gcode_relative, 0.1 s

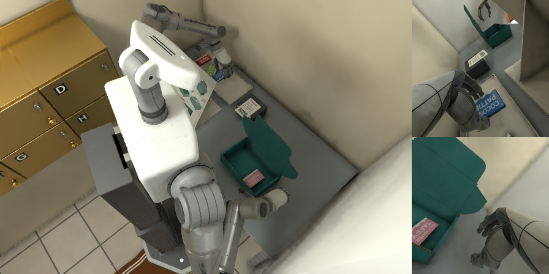R 384 -227 950, 14 1 -99, 99 8 14, 47, tips 13 19 134, 24 83 135, 6 83 135, -11 83 131. L 511 504 889, 0 1 -100, -30 95 1, 45, tips 13 -18 134, 25 -79 135, 7 -80 135, -11 -80 131. Base. Camera 13 -419 2146, 18 43 -89, 91 -42 -2

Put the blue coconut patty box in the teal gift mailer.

T1 G91 G1 X0.0 Y0.0 Z0.0 A0.0 B0.0 C0.0 S47.3
T2 G91 G1 X-1.6 Y-11.0 Z19.2 A-0.4 B0.1 C-1.0 S30.6
